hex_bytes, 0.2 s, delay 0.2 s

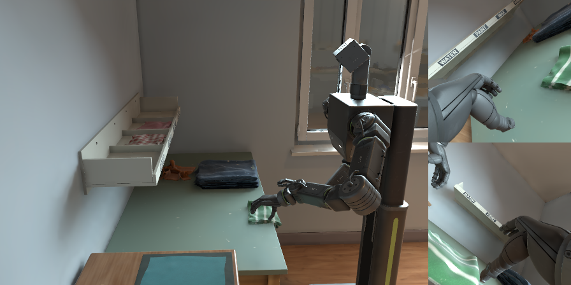R 311 792 1634, -92 39 0, -39 -92 0, 81, tips 13 -9 104, 18 87 105, 4 88 105, -11 88 102, -23 87 86. L 176 746 1355, -30 94 15, 85 34 -40, 56, tips 13 -5 104, 18 -74 105, 3 -74 105, -11 -74 102, -24 -76 91. Base. Camera 867, -1 31 95, 100 2 0

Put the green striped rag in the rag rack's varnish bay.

9197488227D67F47FF0008008008008008008008008008008008008008008008008008008008008008004D6800800800800800800800800800800800800800800800800800800
